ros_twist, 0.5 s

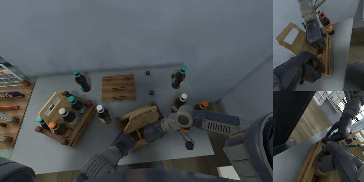R 219 -93 87, 12 5 -99, -32 95 1, 0, tips 15 36 125, 16 58 126, 6 44 74, -10 40 66, -21 39 59. L 177 24 109, 0 0 -100, -75 66 0, 5, tips 6 -32 124, 26 -60 125, 6 -44 75, -9 -40 67, -21 -40 60. Base. Head -6 60. Camera 95 -7 773, 50 -5 -87, -10 -99 0

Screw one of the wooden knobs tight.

right_twist: {linear: {x: 0.000, y: 0.000, z: 0.000}, angular: {x: 0.00, y: 0.00, z: 0.00}}
right_gripper: {position: 0.000}
right_thumb: {thumb_x: 0.000, thumb_y: 0.000, thumb_z: 0.000}
right_index: {index_x: 0.000, index_y: 0.000, index_z: 0.000}
right_middle: {middle_x: 0.000, middle_y: 0.000, middle_z: 0.000}
right_ring: {ring_x: 0.000, ring_y: 0.000, ring_z: 0.000}
right_little: {little_x: 0.000, little_y: 0.000, little_z: 0.000}
left_twist: {linear: {x: 0.000, y: 0.000, z: 0.001}, angular: {x: 0.00, y: 0.01, z: 0.00}}
left_gripper: {position: 0.008}
left_thumb: {thumb_x: -0.017, thumb_y: 0.031, thumb_z: 0.003}
left_index: {index_x: 0.012, index_y: -0.031, index_z: 0.005}
left_middle: {middle_x: 0.000, middle_y: 0.000, middle_z: 0.000}
left_ring: {ring_x: 0.000, ring_y: 0.000, ring_z: 0.000}
left_little: {little_x: 0.000, little_y: 0.000, little_z: 0.000}
cmd_vel: {linear: {x: 0.000, y: 0.000}, angular: {z: 0.000}}
head: {pan: 0.00, tilt: 0.00}
